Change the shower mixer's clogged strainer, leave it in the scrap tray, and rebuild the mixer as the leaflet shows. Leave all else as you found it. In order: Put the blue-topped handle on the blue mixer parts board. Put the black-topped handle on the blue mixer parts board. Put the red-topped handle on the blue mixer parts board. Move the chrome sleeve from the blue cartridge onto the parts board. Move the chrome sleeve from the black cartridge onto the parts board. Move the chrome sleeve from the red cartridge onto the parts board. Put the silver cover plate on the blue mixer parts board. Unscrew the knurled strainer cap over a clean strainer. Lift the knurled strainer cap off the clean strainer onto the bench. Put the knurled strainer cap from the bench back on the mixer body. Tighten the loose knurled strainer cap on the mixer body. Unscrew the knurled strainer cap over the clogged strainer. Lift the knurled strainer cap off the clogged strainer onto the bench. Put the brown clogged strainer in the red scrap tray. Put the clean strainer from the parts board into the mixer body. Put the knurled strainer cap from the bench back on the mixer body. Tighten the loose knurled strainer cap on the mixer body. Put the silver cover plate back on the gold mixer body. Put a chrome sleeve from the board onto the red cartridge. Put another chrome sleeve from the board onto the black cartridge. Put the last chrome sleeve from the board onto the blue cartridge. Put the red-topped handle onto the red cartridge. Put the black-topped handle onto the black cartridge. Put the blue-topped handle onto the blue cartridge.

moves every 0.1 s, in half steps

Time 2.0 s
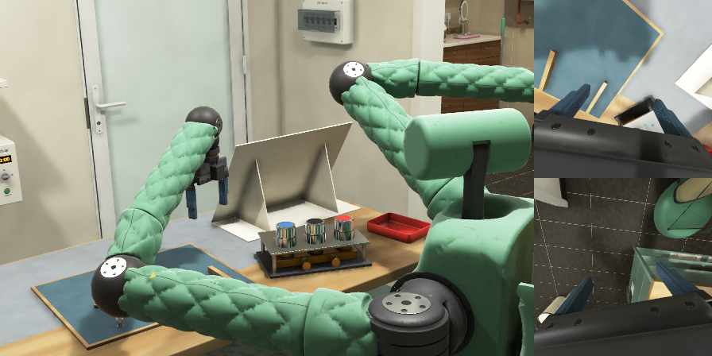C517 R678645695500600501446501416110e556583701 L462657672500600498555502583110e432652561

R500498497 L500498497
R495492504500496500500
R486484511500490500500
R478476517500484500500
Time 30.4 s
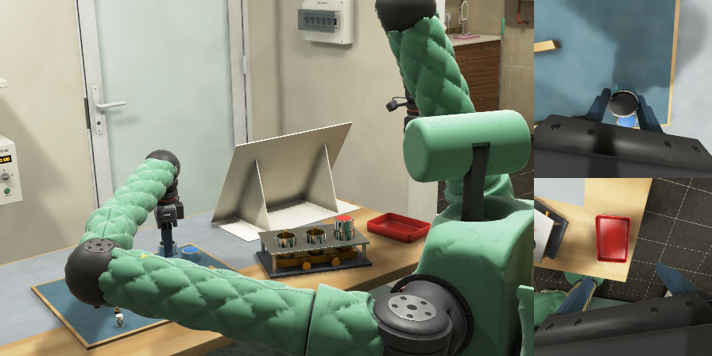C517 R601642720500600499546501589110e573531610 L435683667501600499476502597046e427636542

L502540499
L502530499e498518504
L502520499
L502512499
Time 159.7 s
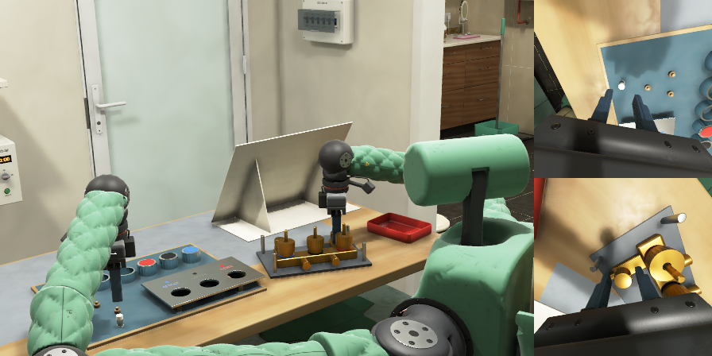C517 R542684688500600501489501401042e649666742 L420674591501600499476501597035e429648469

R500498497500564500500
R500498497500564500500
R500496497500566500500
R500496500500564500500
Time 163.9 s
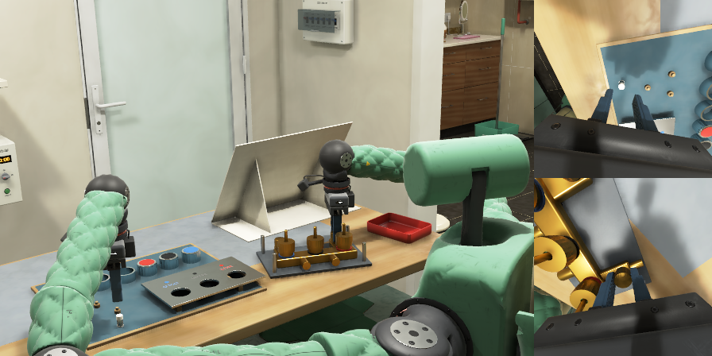C517 R543684688500600498493502600027e650664742 L420674591501600499476501597035e429648469

R500496497500500500504
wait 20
R502496499500482500500
R502496499500450500500
R502496499500428500500
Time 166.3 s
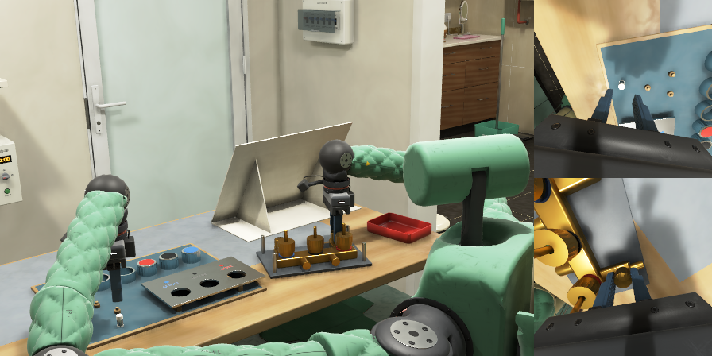C517 R543684689500600498478502597027e650665742 L420674591501600499476501597035e429648469

R500496497500418500500
R500496497500416500500
R500496497500416500500
R500496497500416500500
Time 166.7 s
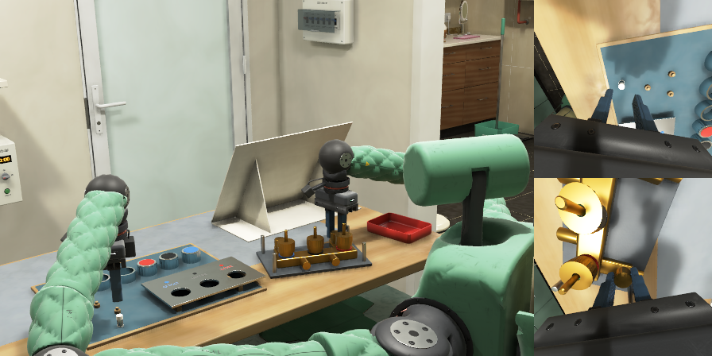C517 R543684689501600499427502568027e649667742 L420674591501600499476501597035e429648469

R502496499500416500500
R502496499500416500500
R502496499500420500500
R500496497501418502500
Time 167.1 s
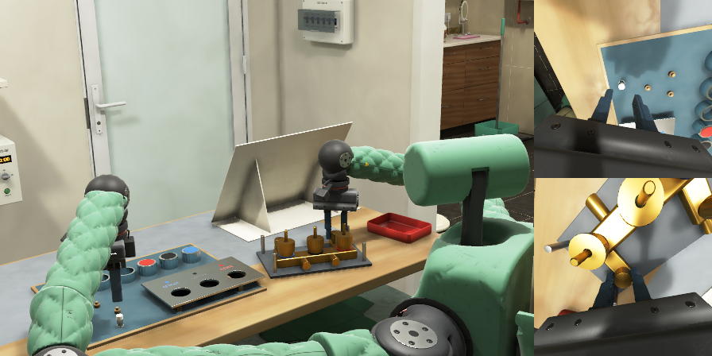C517 R542684689502600500401502515027e648669742 L420674591501600499476501597035e429648469

R500496497501416502500
R500496497500418500500
R502496499500416500500
R502496499500418500500
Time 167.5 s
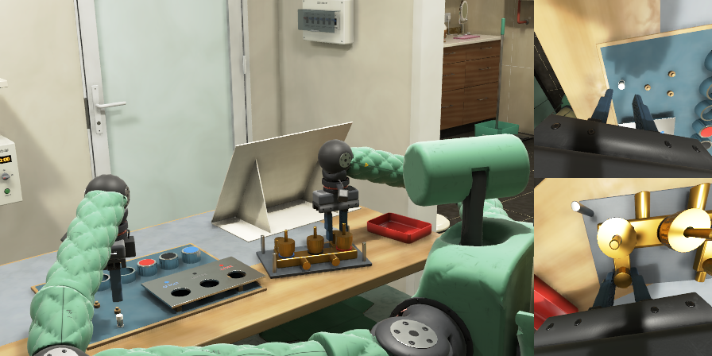C517 R542684689501600501410501456027e647671743 L420674591501600499476501597035e429648469

R502496499500420500500
R502496499500416500500
R500496497500416500500
R500496497500416500500
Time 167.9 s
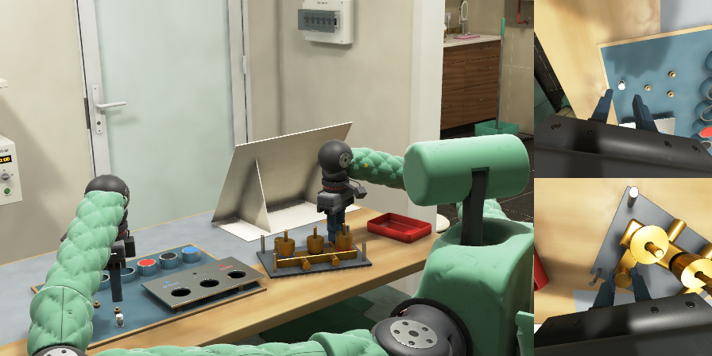C517 R541684688501600501450502413027e645673743 L420674591501600499476501597035e429648469

R500496497500418500500
R502496499500416500500
R503496498500434500500
R503496498500466500500
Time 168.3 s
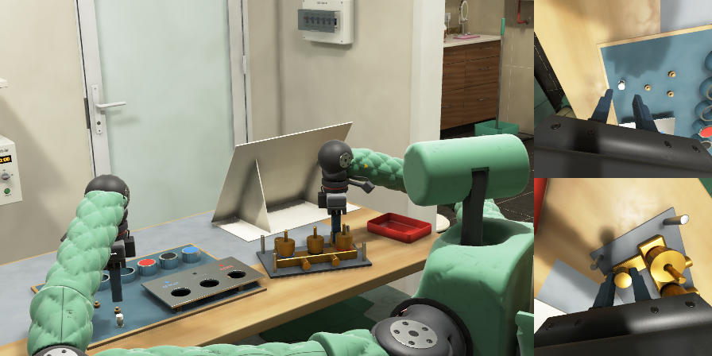C517 R541684688500600502503502400027e644676743 L420674591501600499476501597035e429648469

hold
hold
R502496499500500500500
hold
Re497494500
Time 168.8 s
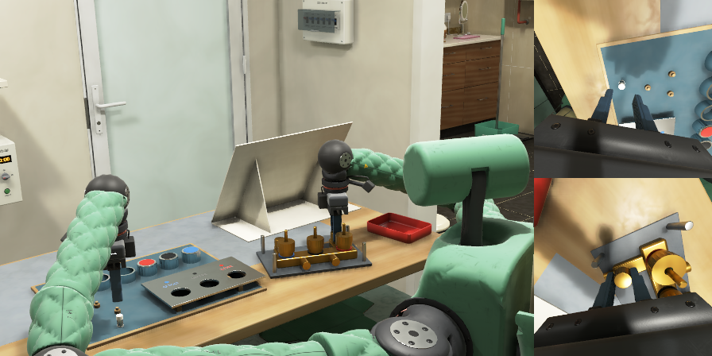C517 R541684688500600501508501400027e644676743 L420674591501600499476501597035e429648469

R502498499e493504500
hold
hold
hold
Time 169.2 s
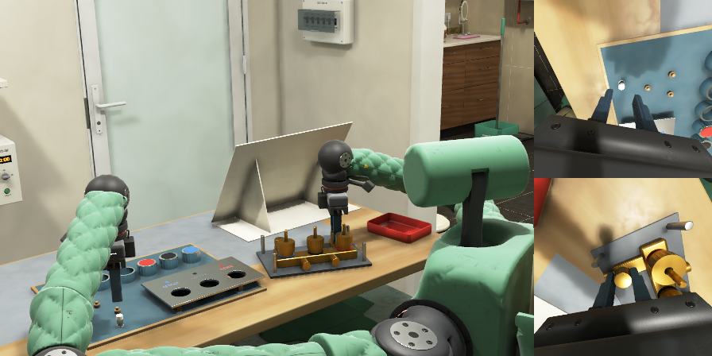C517 R541684688500600501508501400027e644676743 L420674591501600499476501597035e429649469

hold
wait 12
R502498499500500500515
hold
hold
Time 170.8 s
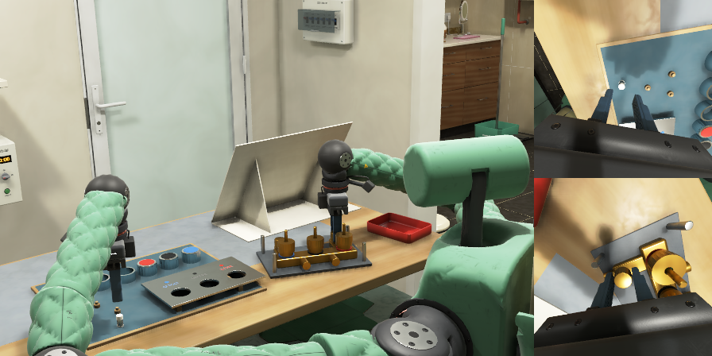C517 R541684688500600501508501400041e644676743 L420674591501600499476501597035e429648469

hold
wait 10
R500496497
Re496494501
R502496499
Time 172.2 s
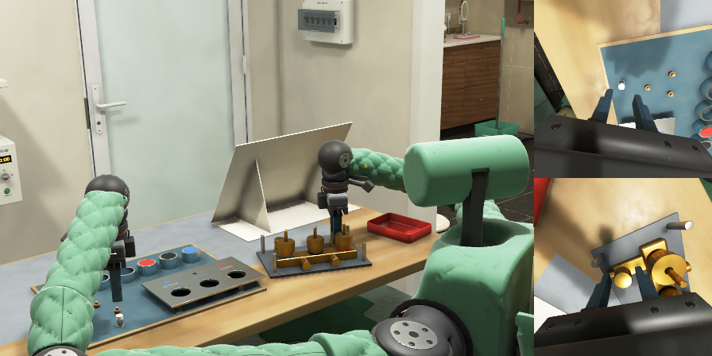C517 R541684688500600501508501400042e644675743 L420674591501600499476501597035e429648469

Re500492500
hold
R500496497e498492501
hold
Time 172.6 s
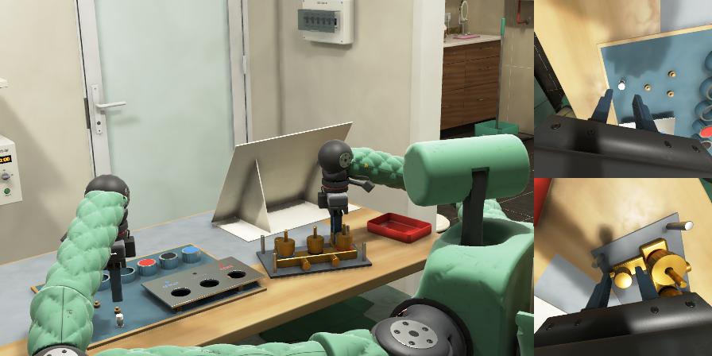C517 R541683688500600501508501400042e645673743 L420674591501600499476501597035e429648469

hold
hold
R502496499500514500500
R502496499500538500500
R502498499500558500500
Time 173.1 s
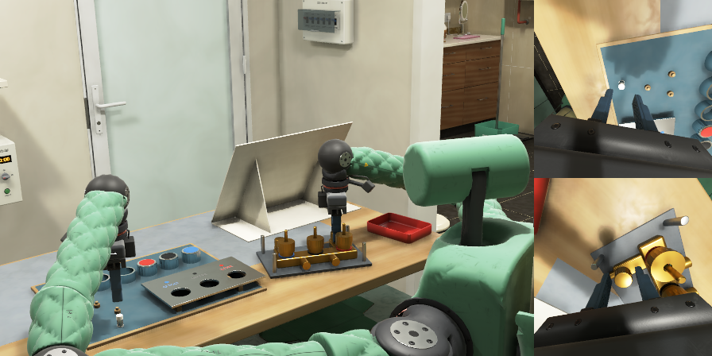C517 R541683688500600501495501400042e646672743 L420674591501600499476501597035e429648469

R500498497500562500500
R500496497500564500500
R500496497500564500500
R500498497500564500500
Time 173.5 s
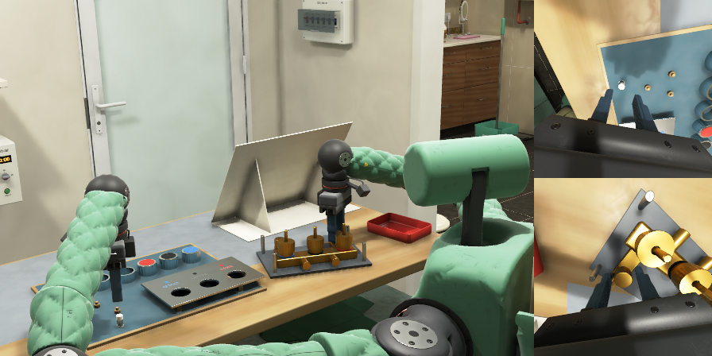C517 R541683688501600501452501412042e646672743 L420674591501600499476501597035e429648469

R500498497500566500500
R500496497500566500500
R500496497500564500500
R502498499500562500500
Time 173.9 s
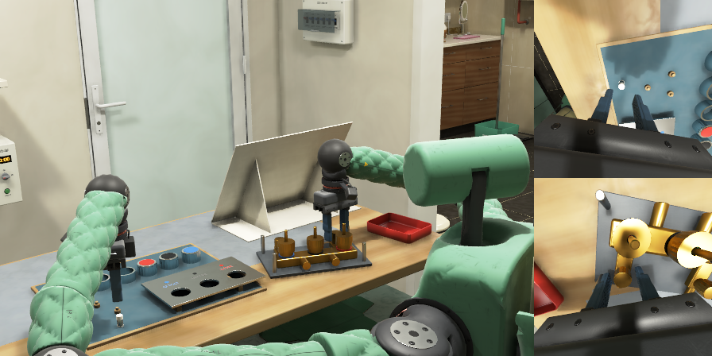C517 R541683689501600501417501444042e646671743 L420674591501600499476501597035e429648469

R502498499500564500500
R503496498500564500500
R502496496500564500500
R500498497500564500500
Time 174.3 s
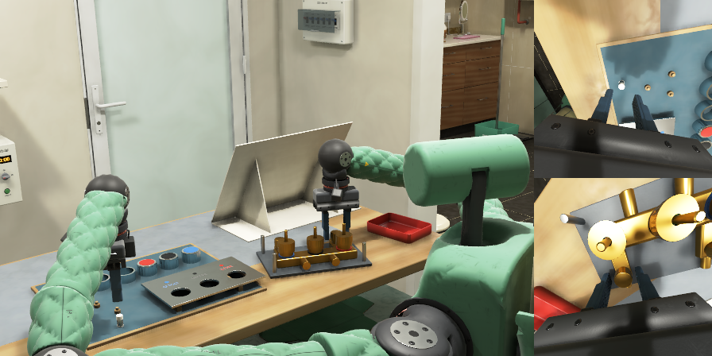C517 R542683689502600500401501487042e647671743 L420674591501600499476501597035e429648469

R502498499500564500500
R502496499500562500500
R502496499500564500500
R500498497500566500500
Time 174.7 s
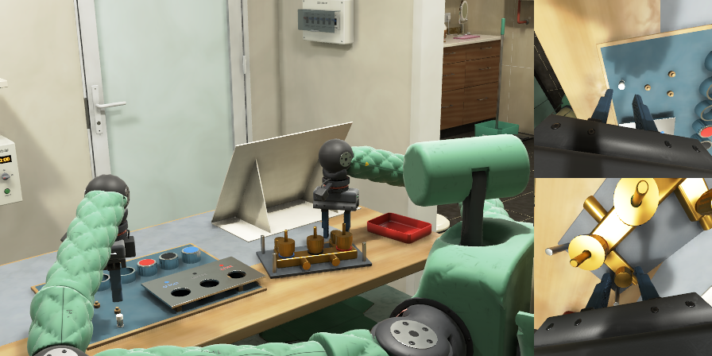C517 R543683689501600499405502533042e647670743 L420674591501600499476501597035e429648469

R500498497500564500500
R500496497500564500500
R502496499500564500500
R502498499500564500500
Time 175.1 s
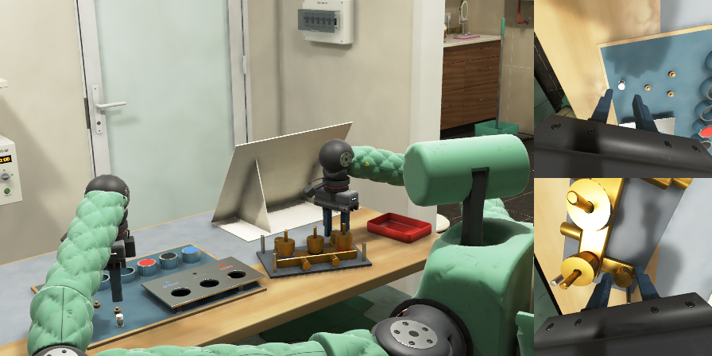C517 R543683689501600498431502572042e648670742 L420674591501600499476501597035e429648469

R500498497500562500500
R500496497500562500500
R500496497500564500500
R502496499502566499500
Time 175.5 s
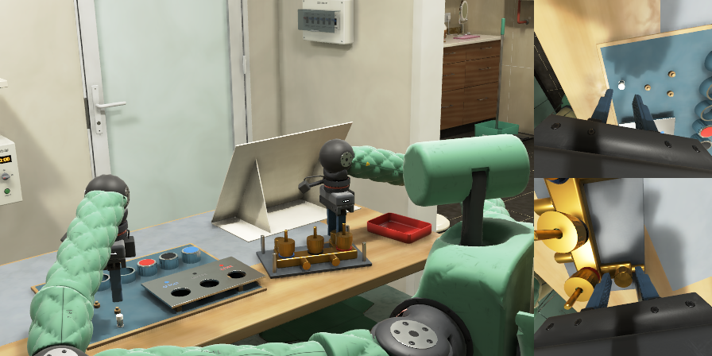C517 R543683688500600498469502595042e648669742 L420674591501600499476501597035e429648469

R502498499502552499500
R499498498500524500500
hold
R502496499
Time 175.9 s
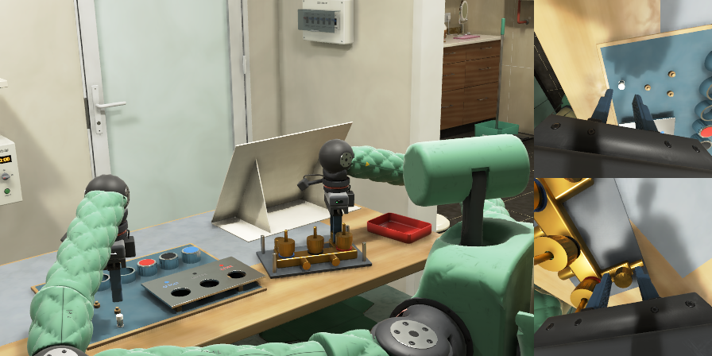C517 R543683688500600498492502600042e648669742 L420674591501600499476501597035e429648469

hold
hold
hold
hold
R500498497500500500493
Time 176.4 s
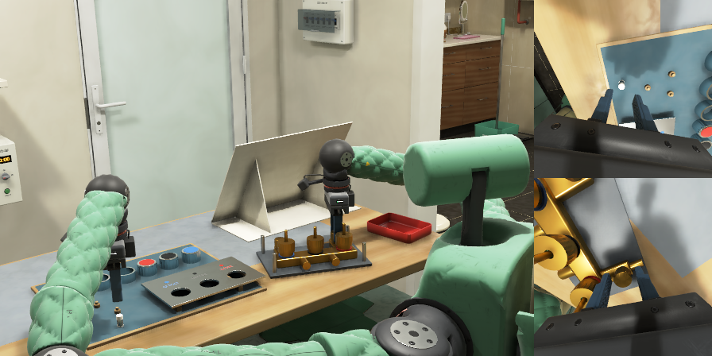C517 R544683688500600498492502600042e648669742 L420674591501600499476501597035e429648469

hold
R502498499500500500493
R502496499500500500493
R502496499500500500493
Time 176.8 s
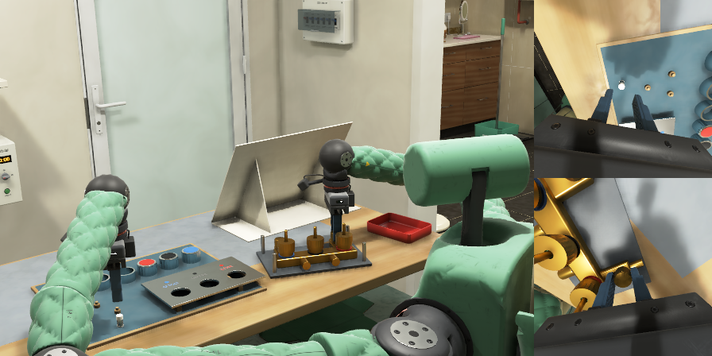C517 R544683688500600498492502600028e648669742 L420674591501600499476501597035e429648469

R500496497501500502493
hold
R500496497500500500493
R502496499500500500504
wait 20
R500496497500482500500
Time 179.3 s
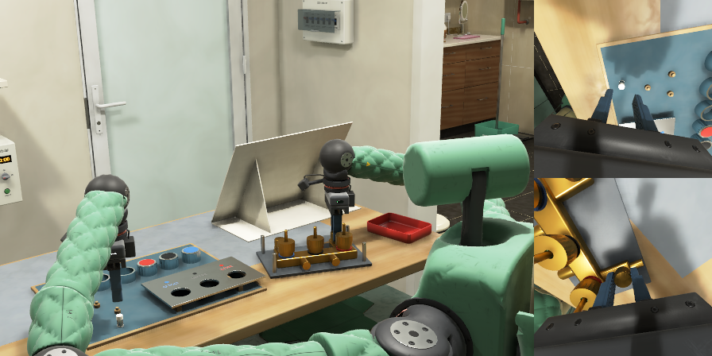C517 R544683688500600498492502600027e649669742 L420674591501600499476501597035e429648469

R500496497500452500500
R500496497500426500500
R502496499500418500500
R502496499500416500500
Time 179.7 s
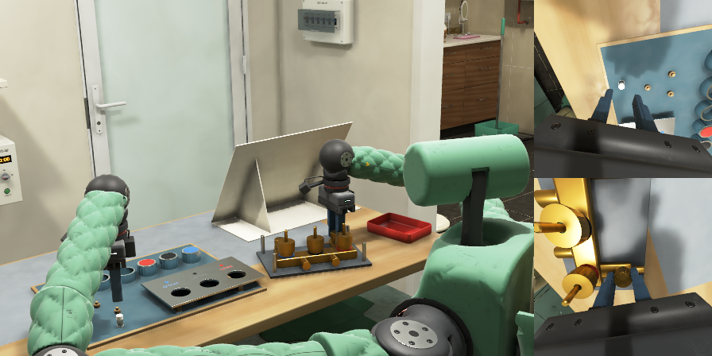C517 R543683689501600498450502586027e648671742 L420674591501600499476501597035e429648469

R502496499500418500500
R500496497501416502500
R500496497501416502500
R500496497500418500500
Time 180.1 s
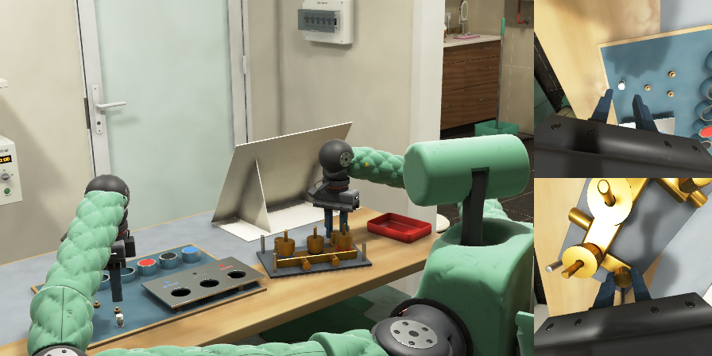C517 R543683689501600499410502543027e646673743 L420674591501600499476501597035e429648469

R500496497500416500500
R500496497500418500500
R502496499501418502500
R502496499501418502500
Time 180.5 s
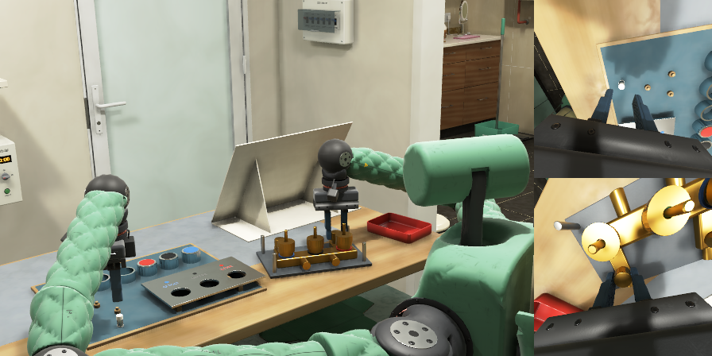C517 R542683689502600500401502484027e645675743 L420674591501600499476501597035e429648469

R502496499500418500500
R502496499500418500500
R502496499500416500500
R502496499500418500500
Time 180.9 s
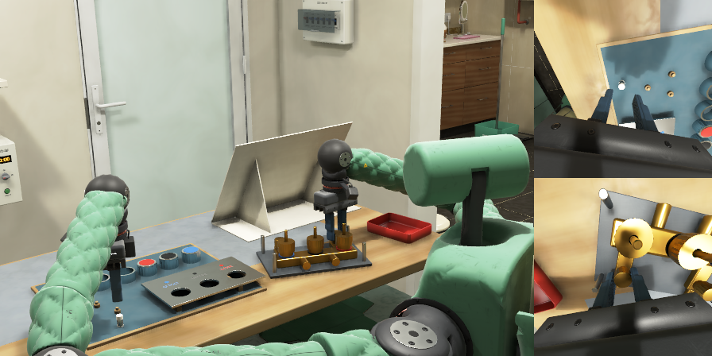C517 R541683689501600501427501432027e643678743 L420674591501600499476501597035e429648469

R502496499500416500500
R502496499500416500500
R500496497501418502500
R500496497501418502500
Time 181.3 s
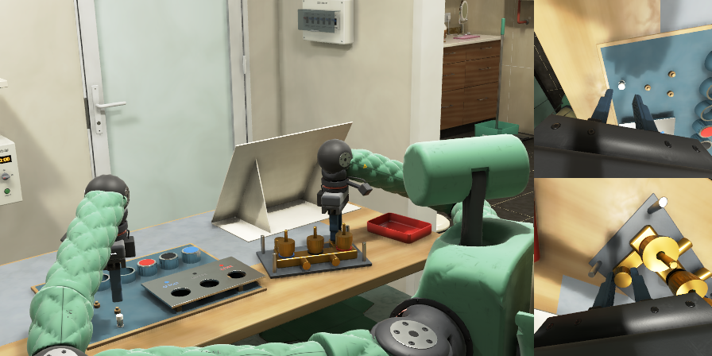C517 R541683688500600502478502402027e641680743 L420674591501600499476501597035e429648469

R500496497500434500500
R502496499500466500500
hold
hold
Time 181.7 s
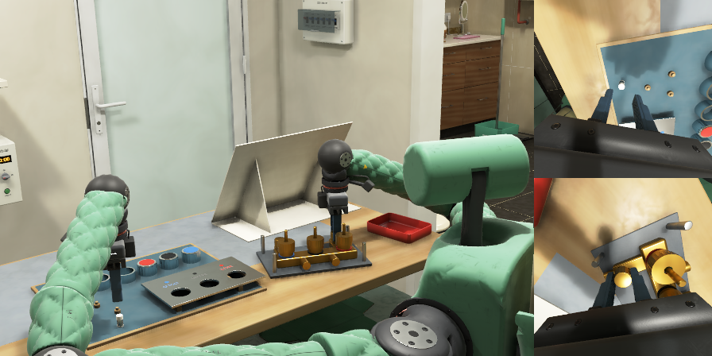C517 R541683688500600502508502400027e641682743 L420674591501600499476501597035e429648469

hold
R502496499500500500500
hold
Re498494501
R502494499
R502498499
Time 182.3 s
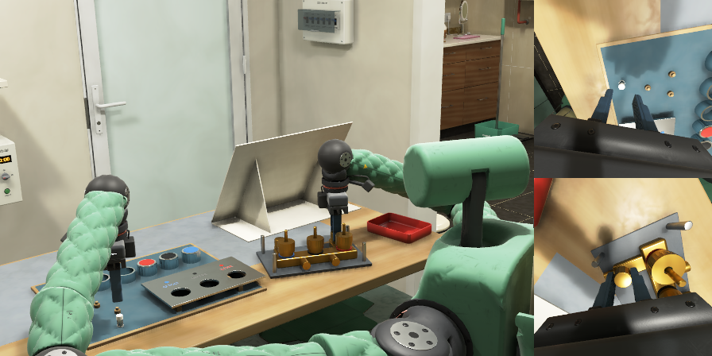C517 R541683688500600502508502400027e641680743 L420674591501600499476501597035e429649469

hold
hold
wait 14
R502498499500500500515
hold
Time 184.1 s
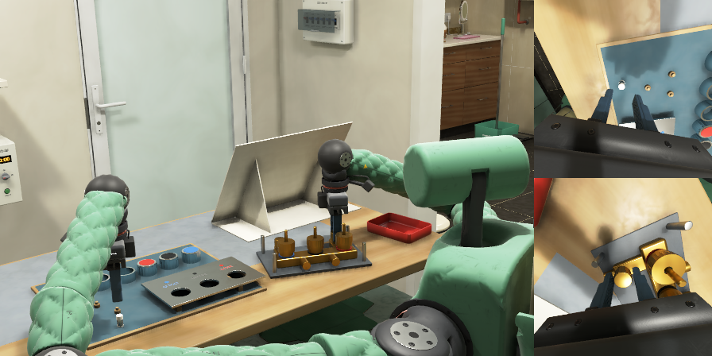C517 R541683688500600501508502400042e641680743 L420674591501600499476501597035e429649469

hold
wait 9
R500496497e497494500
hold
R502496499e501490502
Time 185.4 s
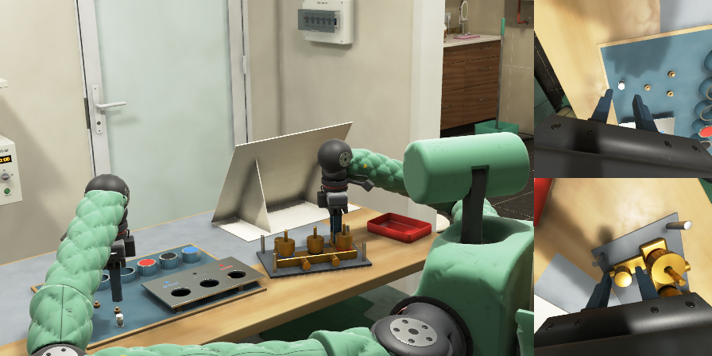C517 R541683688500600501508501400042e642679743 L420674591501600499476501597035e429647469

hold
Re498494501
hold
hold
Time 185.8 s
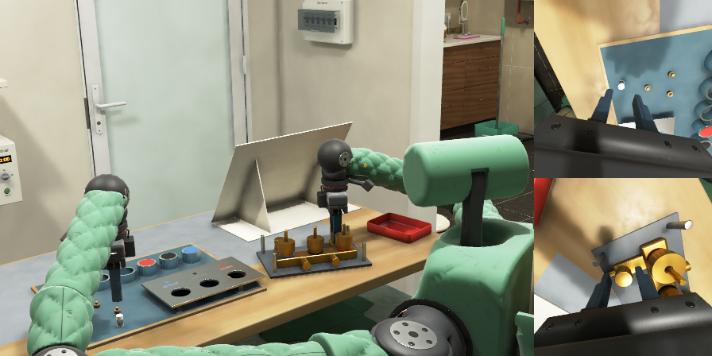C517 R541683688500600501508501400042e643677743 L420674591501600499476501597035e429648469

hold
hold
R500496497500504500500
R500496497500526500500
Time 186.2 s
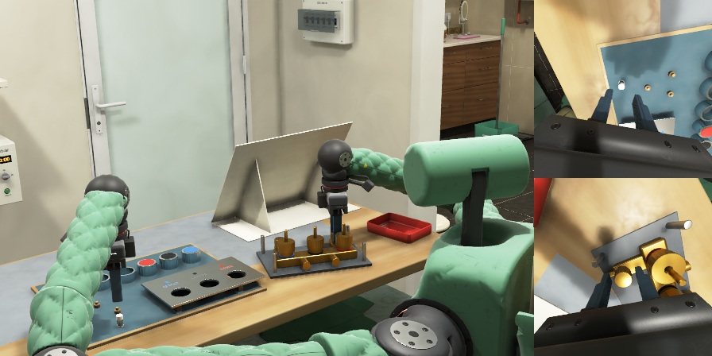C517 R541683688500600501505501400042e643677743 L420674591501600499476501597035e429648469

R502496499500550500500
R502498499500562500500
R502498496500564500500
R502498496500564500500
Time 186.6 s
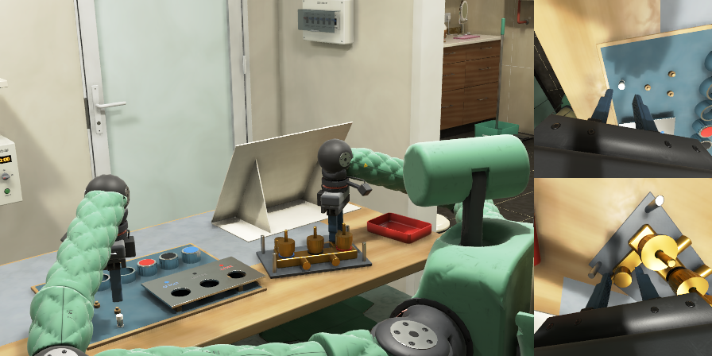C517 R541683688500600501462501407042e643676743 L420674591501600499476501597035e429648469

R500496497500564500500
R502496499500564500500
R502498499500564500500
R502498499500564500500
